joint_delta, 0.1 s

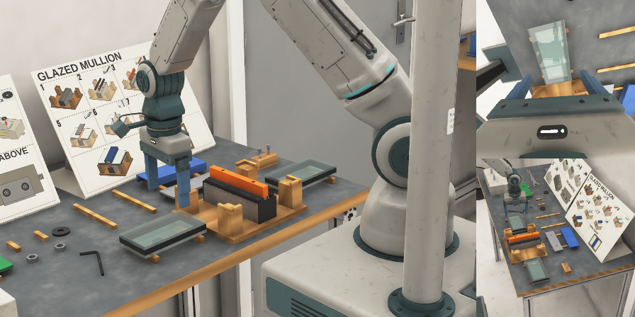R joints -37 34 -27 112 23 39 -88, 510 131 956, 0 0 -100, 99 -10 0, 100. Torso joints 580. Base. Camera -608 947 1558, 70 -62 -36, -67 -74 -3

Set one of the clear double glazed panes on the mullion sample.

R513527535493498473454500 B500500500
